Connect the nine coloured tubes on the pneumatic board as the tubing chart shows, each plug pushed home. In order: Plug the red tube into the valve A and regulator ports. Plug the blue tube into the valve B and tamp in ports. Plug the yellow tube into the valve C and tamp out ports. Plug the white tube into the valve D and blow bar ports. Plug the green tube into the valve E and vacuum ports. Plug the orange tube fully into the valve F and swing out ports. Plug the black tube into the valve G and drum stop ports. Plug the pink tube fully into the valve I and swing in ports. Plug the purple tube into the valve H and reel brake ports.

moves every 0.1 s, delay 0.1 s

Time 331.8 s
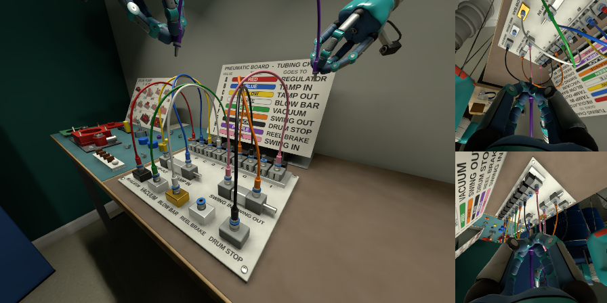C525 R548494340439579496449457426001t500499621i508500623m500514621r487500621e616453279 L477484321548588499440534572002t500501621i508500623m500486622r487500622e398473288 E500525

Lm501512493r512499493
Lm501512493r512499493
Lm501512494r512499494
Lm501512494r512498494
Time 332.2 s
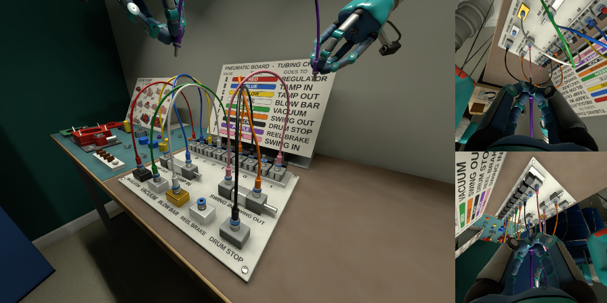C525 R548494340439579496449457426001t500499621i508500623m500514621r487500621e616453279 L477484321548588499440534572002t500501621i508500623m500486621r487500622e398473288 E500525

Lm502512494r512498493 B500500500
R499501499500498500500 L501502497500499499500m502512494r512498493
R495506499500496500500 L501509493500497498500m502512494r512498493
R494514503500493501500 L505519489501494497500m502512494r512498494
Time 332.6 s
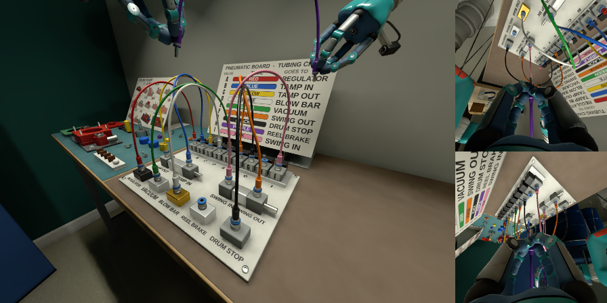C525 R547495340439579494450457425001t500499621i508500623m500514621r487500621e615454280 L477485321549587499439534572002t500501621i508500623m500486622r487500622e397475288 E500525

R490523506500488501500 L507530484501490496500m502512494r512498494
R487529507500484501500 L508537479501488494500m502512494r512498494
R485530507500483502500 L508540477501488493500m502512494r512498493
R484531506500483502500e467522521 L509542476501487493500m502512493r512498493
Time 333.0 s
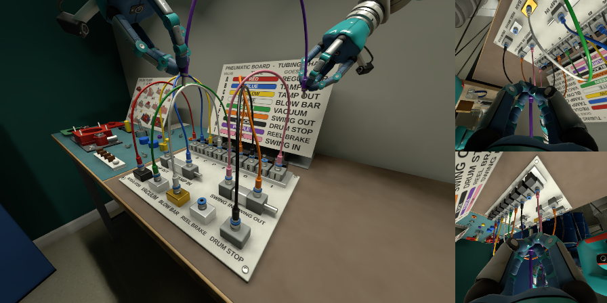C525 R543506342440578483466456417001t500499621i508500623m500514621r487500621e606464288 L480499314554584508432538563002t500501621i508500623m500486622r487500622e390486283 E500525

R484532507500483501500 L510543476501487494500m502512493r512498493
R482532505500484501500 L508544477501488494500m500513493
R480533500500487501500 L506544481501490494500
R479534494500491500500 L504545486500493496500
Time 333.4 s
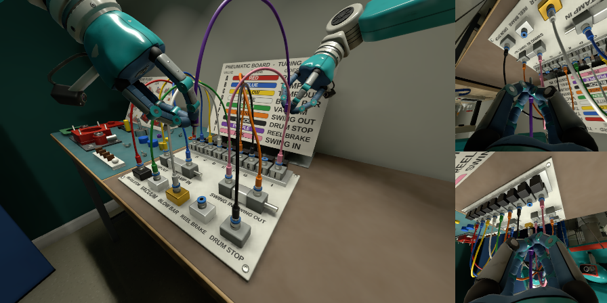C525 R535520344445577468488454412001t500499621i508500623m500514621r487500621e590473294 L484518305559578520425544550001t500501621i508500623m500486621r487500622e386501276 E500525

R478533489500495500500e486515502 L502544492500496498500
R481531489 L500539496
R486525491 L499531498
R492519494i483500489m500488494 L499522498
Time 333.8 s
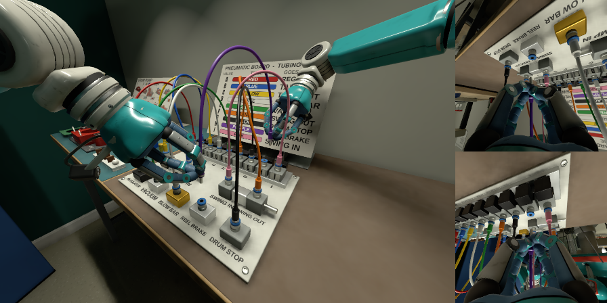C525 R527535341447576464494454411001t500499621i508500623m500514621r487500621e585481295 L485538302560576523424546546001t500501621i508500623m500486621r487500622e385512269 E500525

R497511498 L500512499
R499505499 L500505499
R500500499
hold
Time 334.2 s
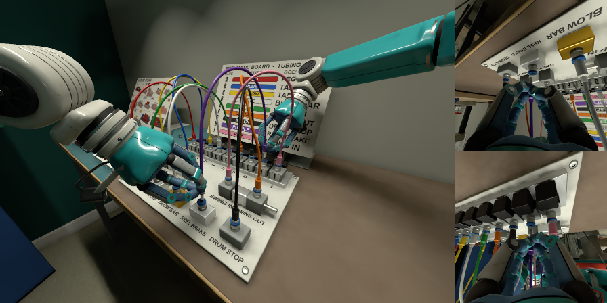C525 R525540340447577464494454411001t500499621i508500623m500514621r487500621e584483295 L485543302560576523424546546001t500501621i508500623m500486621r487500622e385514267 E500525

hold
hold
hold
hold
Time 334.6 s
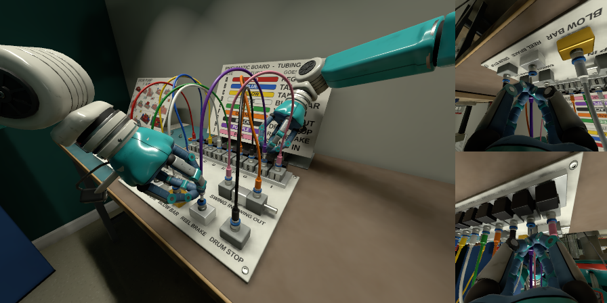C525 R525540340447577464494454411001t500499621i508500623m500514621r487500621e585483295 L485543302560577523424546546001t500501621i508500623m500486621r487500622e385514267 E500525

R500497499
hold
hold
hold
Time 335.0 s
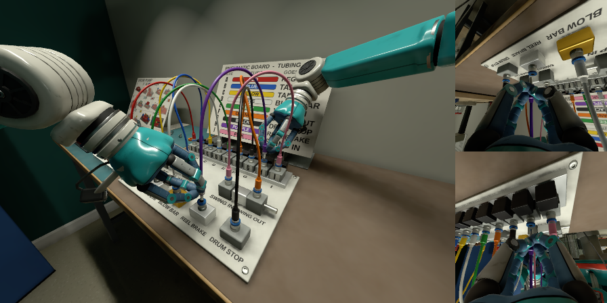C525 R525540340447577464494454411001t500499621i508500623m500514621r487500621e585483295 L485543302560577523424546546001t500501621i508500623m500486621r487500622e385514267 E500525

R500499500 L499500501
R500501500 L499502502
R500503499 L499503502
R500503499 L500504501
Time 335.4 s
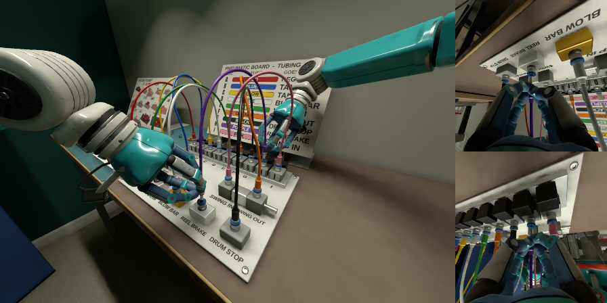C525 R525541340447577464494454411001t500499621i508500623m500514621r487500621e584484295 L484544303560577523424546546001t500501621i508500623m500486621r487500622e385514267 E500525

R500503499 L500503499
R500503499 L500502499
L500501499
Li482500489m500514493r513500493
